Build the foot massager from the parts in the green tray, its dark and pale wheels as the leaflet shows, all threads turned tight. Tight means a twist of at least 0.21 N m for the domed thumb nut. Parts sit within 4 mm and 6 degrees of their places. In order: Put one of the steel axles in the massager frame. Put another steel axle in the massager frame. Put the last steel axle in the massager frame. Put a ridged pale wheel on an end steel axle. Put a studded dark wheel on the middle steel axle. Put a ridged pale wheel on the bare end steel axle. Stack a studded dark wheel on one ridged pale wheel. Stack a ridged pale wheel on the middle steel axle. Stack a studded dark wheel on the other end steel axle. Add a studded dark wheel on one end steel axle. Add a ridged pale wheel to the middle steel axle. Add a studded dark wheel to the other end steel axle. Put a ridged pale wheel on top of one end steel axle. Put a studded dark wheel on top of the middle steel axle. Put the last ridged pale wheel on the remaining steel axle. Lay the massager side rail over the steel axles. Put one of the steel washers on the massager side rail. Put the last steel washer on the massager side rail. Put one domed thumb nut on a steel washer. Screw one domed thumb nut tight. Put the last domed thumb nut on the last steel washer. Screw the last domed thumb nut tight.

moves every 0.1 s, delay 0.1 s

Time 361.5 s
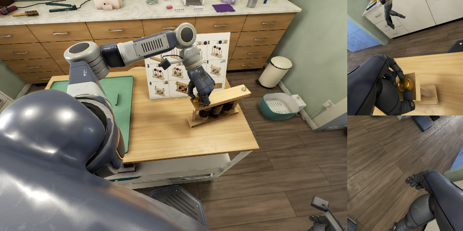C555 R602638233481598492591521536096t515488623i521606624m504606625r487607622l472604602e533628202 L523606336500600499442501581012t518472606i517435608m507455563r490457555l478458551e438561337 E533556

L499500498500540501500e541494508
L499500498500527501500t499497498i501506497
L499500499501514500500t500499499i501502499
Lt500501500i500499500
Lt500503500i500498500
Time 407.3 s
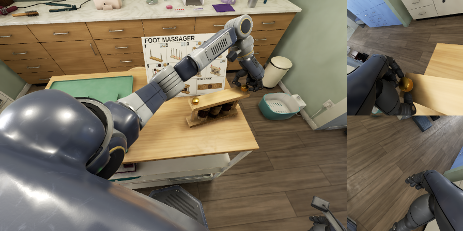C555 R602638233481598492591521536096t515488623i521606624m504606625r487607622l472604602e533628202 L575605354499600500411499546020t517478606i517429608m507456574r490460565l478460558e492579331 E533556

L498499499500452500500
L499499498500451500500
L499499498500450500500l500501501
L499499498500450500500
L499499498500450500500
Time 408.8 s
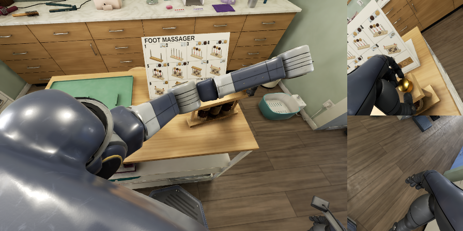C555 R602638233481598492591521536096t515488623i521606624m504606625r487607622l472604602e533628202 L574605353500600500526500403020t517478606i517429608m507456574r490459566l479461559e508582320 E533556

Lt500496500i500504500
Lt500490500i500505500
hold
Lt500501500i501505500
Li500502499
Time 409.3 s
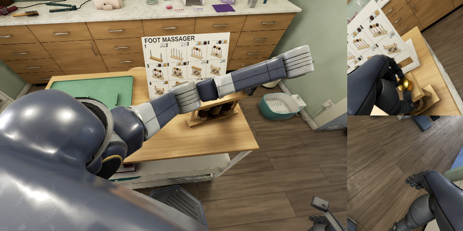C555 R602638233481598493591521536096t515488623i521606624m504606625r487607622l472604602e533628202 L574605353500600500525500403012t517472607i517433608m507456574r490459566l479461559e508582320 E533556

Lt500500499i501504498m500500498r500500499l500500499
Lt500495498i501505497m500500497r500500497l501500497
Lt500496499i500503499m500500497
L499499499500501500500t501495499i501505499m500500497r500500497l501499497
L499499499500508500500m500500497r500500497l501500497
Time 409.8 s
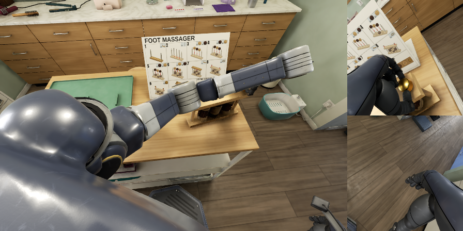C555 R602638233481598492591521536096t515488623i521606624m504606625r487607622l472604602e533628202 L574605353500600500525500403012t517473606i518435607m507456571r490459563l479461557e508582320 E533556

L499499500500517500500m500500497l500500498
L499500501500531499500t500498499i500504499m500500497r500500497l500500498
L499500501500544499500m500500497
L499500501500549500500t499497499r500499498l500499499e463513515
L499500501500549500500t499497498i501505498m500499498l500499499
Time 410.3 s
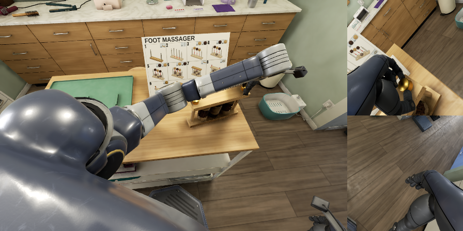C555 R602638233481598493591521536096t515488623i521606624m504606625r487607622l472604602e533628202 L574605353500600500470500405012t518473606i517435608m507456566r490460559l479461553e497588325 E533556

L500500500499550500500t499496498m500499498r500499498
L500500500499550500500t499495498i501506498m500499498r500499498l500499499
L500500500499550499500i501507497l500499499e484497507
L500500500499550499500t499494498i501508497m500500499r500499499l500499499
L500500500500550499500m500500499r500499499l500499499
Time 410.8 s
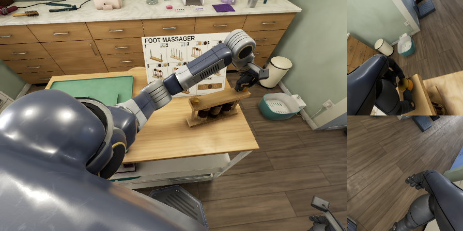C555 R602638233481598492591521536096t515488623i521606624m504606625r487607622l472604602e533628202 L575605353499600500408499461012t518472606i517435608m507455564r490458557l478459552e483590330 E533556

L500500499500549500500
L500500499499548500500
L499500499499546500500
L499499499499538500500
L499500499499528500500t499495498i501507497
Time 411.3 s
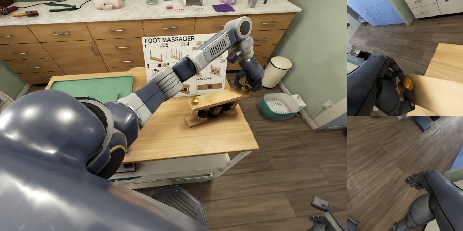C555 R602638233481598492591521536096t515488623i521606624m504606625r487607622l472604602e533628202 L575605354500600500417500556012t518472606i517435608m507455563r490457556l478458551e492578331 E533556

L499500499500516500500t500498499i501503499
Lt500501500i500499500
Lt500502500i500498500
Lt499504501i499497500
Lt499505501i499496500
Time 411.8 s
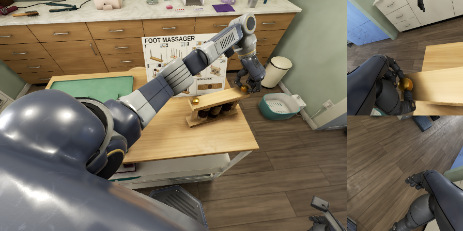C555 R602638233481598492591521536096t515488623i521606624m504606625r487607622l472604602e533628202 L575606353500600500430500571014t518474607i517433608m507455563r490457556l478458551e500570330 E533556

Lt499503500
Li500497500m500501503r500501502l500501502
Lm500500506r500503503
L499499499500494500500m500500506r500502506l501502505
L499499499500486500500m500500506r500501504l501501503
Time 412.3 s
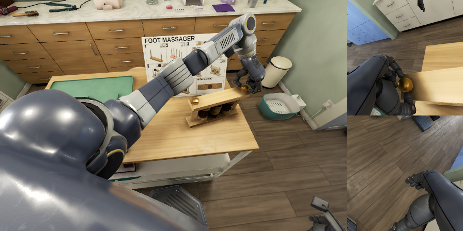C555 R602638233481598492591521536096t515488623i521606624m504606625r487607622l472604602e533628202 L575606353500600500429500570020t517477607i517428608m507456567r490459559l478459553e500570330 E533556

L498499500500474500500m500501505r500500503l501502504
L497499500500463500500m500501504r500500502l501502503e467531506
L497500499500456500500r500500502
L498500499500453500500r500500502l500500502
L499499498500451499500m500500501r500500502
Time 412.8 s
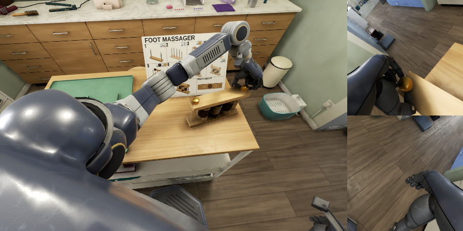C555 R602637233481598492591521536096t515488623i521606624m504606625r487607622l472604602e533629202 L575605354499600500401499514020t517477607i517428608m507457573r490460564l479462558e487583332 E533556

L499499498500450499500r500500502
L499499498500450500500
L499499498500450500500
L499499498500450500500e522494495
L499500498500450501500
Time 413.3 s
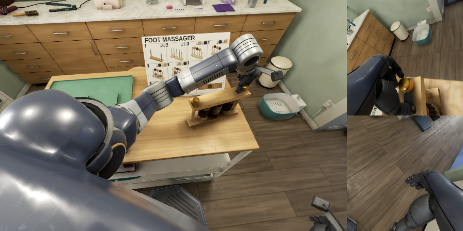C555 R602637233481598492591521536096t515488623i521606624m504606625r487607622l472604602e533629202 L574605354501600500432500427020t517477607i517428608m507457574r490460566l479461559e485590329 E533556

L499499498500450501500
L500499498500450501500
L499499498500456501500e537482485
L499500497500467501500
L499500498500480501500
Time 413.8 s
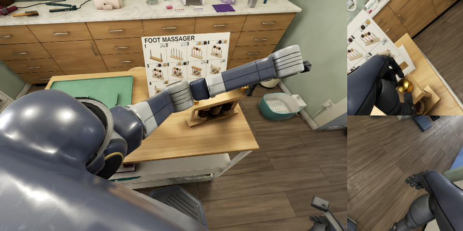C555 R602638233481598492591521536096t515488623i521606624m504606625r487607622l472604602e533629202 L574605353501600500513500401020t517477607i517428608m507457574r490460566l479461559e503584323 E533556

L498499498500492501500
L498499499
hold
hold
Lt500495500i500505500
hold
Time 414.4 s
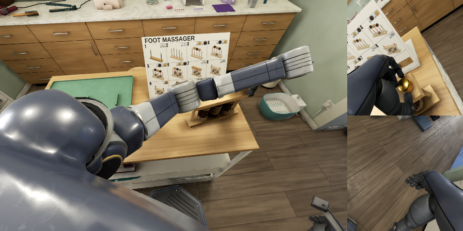C555 R602638233481598492591521536096t515488623i521606624m504606625r487607622l472604602e533628202 L574605353500600500525500403020t517477607i517428608m507457574r490460566l479461559e507582321 E533556

Li500505500
Lt500502500i501505500
Li500501499
Lt500500499i501503499m500500499r500500499
Lt500496498i501505497m500500497r500500497l500499498
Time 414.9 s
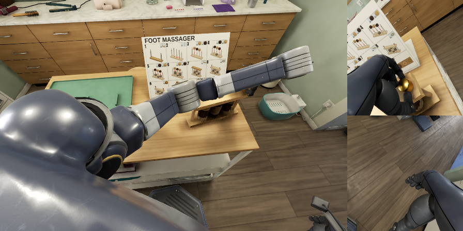C555 R602638233481598492591521536096t515488623i521606624m504606625r487607622l472604602e533628202 L574605353500600500525500403015t517476607i517434608m507457574r490460566l479461559e507582321 E533556

Lt500493498i501507497l501500497
L499499499500504500500i501506497m500500497r500500497l501499497
L499499499500511500500t500493498i501507497m500500497r500500497l501499497
L499499500500524500500m500500497r500500497
L499499500499539500500i501508497m500500497r500500497l500500498e469512516
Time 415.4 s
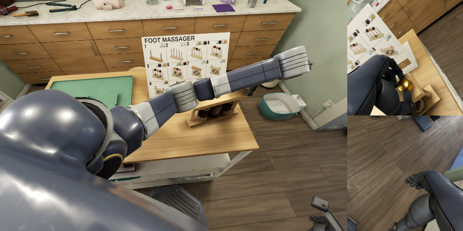C555 R602638233481598492591521536096t515488623i521606624m504606625r487607622l472604602e533628202 L574605353499600500513500401012t517473606i518435607m507456570r490460561l479460555e505583322 E533556

L499499501499547499500m500500497r500500497l500500498
L499499501500549499500
L500499500500550499500m500500497r500499498l500499498
L500499500500550500500e473503509
L500500500500550499500
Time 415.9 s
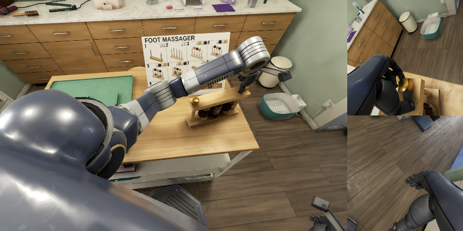C555 R602637233481598492591521536096t515488623i521606624m504606625r487607622l472604602e533629202 L574605353499600500437499423012t517473607i517435608m507456566r491460558l479460553e488589328 E533556

L500500500499549499500m500499498r499499499l500499499
L500500499499549500500
L500500499500550500500
L500499499499549499500r500499499
L500499499499547499500
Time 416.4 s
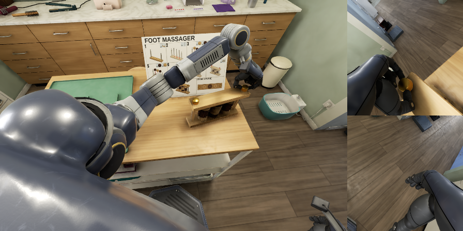C555 R602638233481598492591521536096t515488623i521606624m504606625r487607622l472604602e533628202 L575605354499600500401499516012t517472606i517435608m507455563r490458557l478458551e484585332 E533556

L500499499500542499500
L499499498500533500500
L499499498500522500500t500497498i501505498
L499499499500511500500t500499500i500501500
Lt500501500i500499500
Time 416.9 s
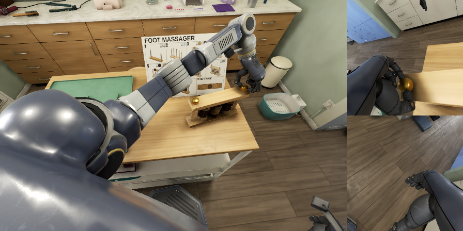C555 R602638233481598492591521536096t515488623i521606624m504606625r487607622l472604602e533628202 L575605353500600500429500570012t518473606i517435608m507455563r490458556l478458551e499571330 E533556

Lt499503501i500498500
Lt499504500i500497499
Lt499505501i499497500
Lt500502500
Lt500501499i500498500m500501505r500500503l500502504
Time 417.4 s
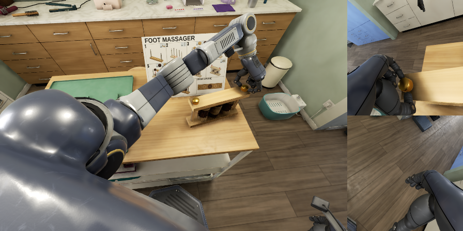C555 R602638233481598492591521536096t515488623i521606624m504606625r487607622l472604602e533628202 L575605353500600500430500571019t517478607i517430608m507455563r490458556l478458551e500569330 E533556

L498500499500497500500m500502507r500501504l500501503
L498500499500490500500m500501509r500502507l501502506
L498499500500480500500
L498499500500468500500m499499504r500500504l501501504e470527507
L498499499500460500500r500500502l500500502
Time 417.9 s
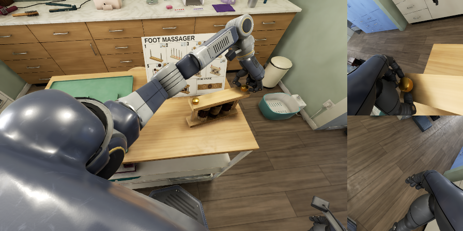C555 R602638233481598492591521536096t515488623i521606624m504606625r487607622l472604602e533628202 L575605354499600500415500553019t517478606i517429608m507457572r490460563l479461557e495575331 E533556

L498500498500455500500r500500502l500500502
L498499499500451500500m500500501
L498499498500450500500r500500501
L499499498500450499500
L500499498500450499500e508502496
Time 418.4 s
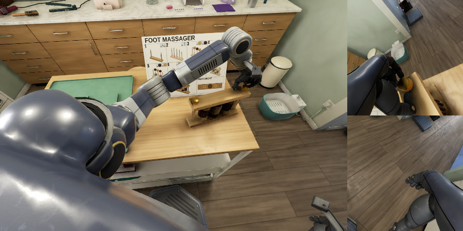C555 R602637233481598492591521536096t515488623i521606624m504606625r487607622l472604602e533629202 L574605354499600500406499466020t517478606i517429608m506456574r490460566l479461560e482588331 E533556

L499499498500450500500
L499499498500450501500
L500499498500450501500
L500499498500450501500e538485488
L499500498500452501500
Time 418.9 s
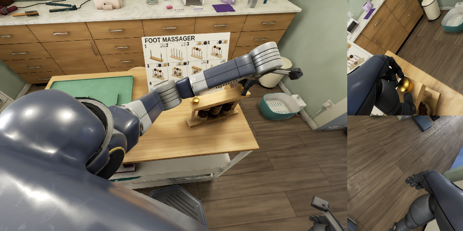C555 R602638233481598492591521536096t515488623i521606624m504606625r487607622l472604602e533628202 L574605353501600499473500404020t517478606i517429608m506456574r490460566l479461560e493587327 E533556

L498499498500461501500
L498499498500473501500
L498499498500486501500
hold
hold
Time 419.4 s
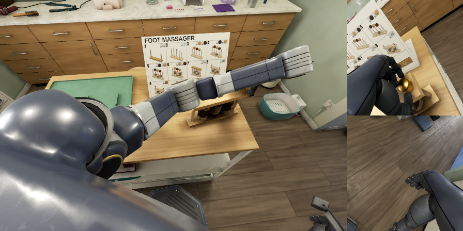C555 R602638233481598492591521536096t515488623i521606624m504606625r487607622l472604602e533628202 L574605353500600500526500403020t517478606i517429608m506456574r490460566l479461560e507581321 E533556

L499500500
hold
Lt500496500i500504500
Lt500490500i500505500
Li500505500
Lt500499500i501505500
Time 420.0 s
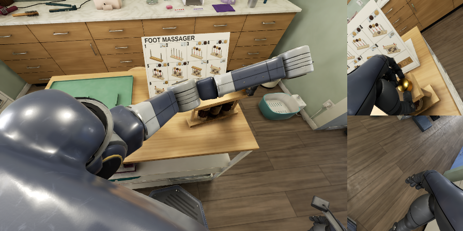C555 R602638233481598492591521536096t515488623i521606624m504606625r487607622l472604602e533628202 L574605353500600500525500403013t517473607i517433608m506456574r490460566l479461560e507581321 E533556

Lt500504500i500501500
Lt500501498i501503498m500500499r500500499l500500499
Lt500496498i501505497m500500497r500500497l500500497
Li501506497l501500497
L499499499500501500500m500500497r500500497
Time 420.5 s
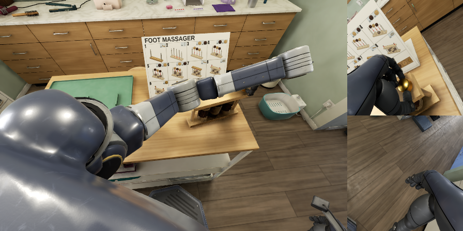C555 R602638233481598492591521536096t515488623i521606624m504606625r487607622l472604602e533628202 L574605353500600500525500403012t517473606i518435607m506456572r490460564l479461558e507581321 E533556

L499499499500508500500t501494498i501507498m500500497r500500497l501499497
L499499500500517500500m500500497
L499499500500531499500t500494498m500500497r500500497e473509515
L499499501500544499500m500500497r500500497l500500498
L499500501500549500500
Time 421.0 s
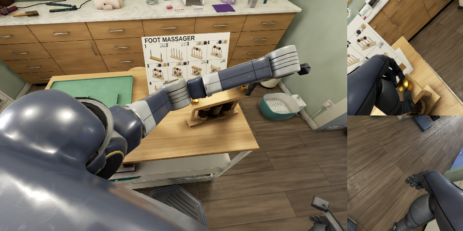C555 R602638233481598493591521536096t515488623i521606624m504606625r487607622l472604602e533629202 L574605353500600500489500401011t517473607i518435608m506456568r490460560l479460554e500584325 E533556

L499500501500550500500m500500497r500499498l500500498
L500500501499550500500
L500500500499550500500e476502508
L500500500500550499500m500499498r499499499l500499499
L500500500499549499500
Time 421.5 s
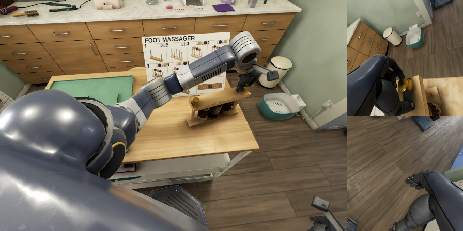C555 R602637233481598492591521536096t515488623i521606624m504606625r487607622l472604602e533628202 L575605353499600500412499452011t517472607i518435608m506456564r490459557l479460552e483588331 E533556

L500500500499549499500
L500500500499550499500r500499499l500499499
L500500499499548500500
L500500499500546500500
L500500499500538499500
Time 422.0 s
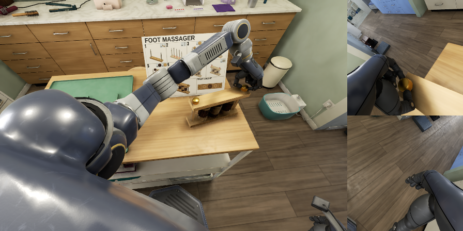C555 R602637233481598492591521536096t515488623i521606624m504606625r487607622l472604602e533629202 L575605354499600500409499542012t518472607i518435608m506455563r490458556l478458551e488581332 E533556

L500500499499528499500t500495498i501507498
L499499499499516500500t500498499i501503499
Lt500501500i500499500
L499500499500501501500t499502500i500498500
Lt499504500i499497500
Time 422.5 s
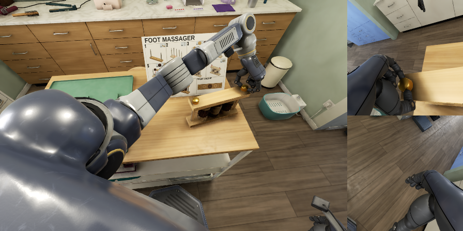C555 R602637233481598492591521536096t515488623i521606624m504606625r487607622l472604602e533629202 L575605354500600500430500571013t518473607i518434608m506455563r490457556l478458551e500569330 E533556

Lt499505500i499496499
Lt499503500
Li500497500m500501505r500502503l500501501
Lm500500506r500502506l501502505
L499499499500494500500m500500506r500502506l500502504
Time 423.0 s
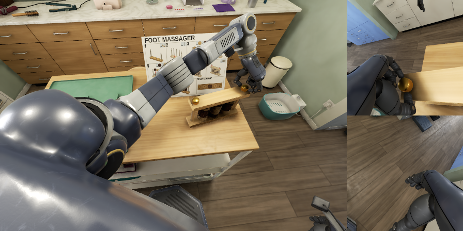C555 R602637233481598492591521536096t515488623i521606624m504606625r487607622l472604602e533629202 L575605353500600500430500571020t517478607i517429608m506456565r490459557l478459551e500569330 E533556

L499499499500485500500m500500506r500500503l501502504
L498499500500474500500m500501505r500500502l500501505e472524507
L497499500500465500500r500500502
L497500499500459500500m500500502
L498500499500453500500r500500502
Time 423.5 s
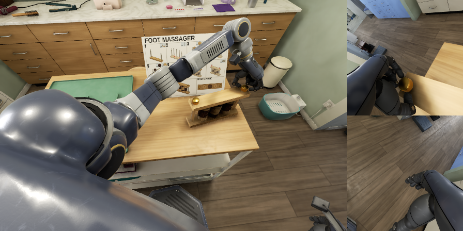C555 R602638233481598492591521536096t515488623i521606624m504606625r487607622l472604602e533628202 L575605354499600500406499533020t517478607i517429608m506457573r490460563l478461559e490579332 E533556

L499499498500451499500r500500502
L499499498500451499500r500500502e490511498
L499499498500450500500
L499499499500450500500
L499499498500450500500
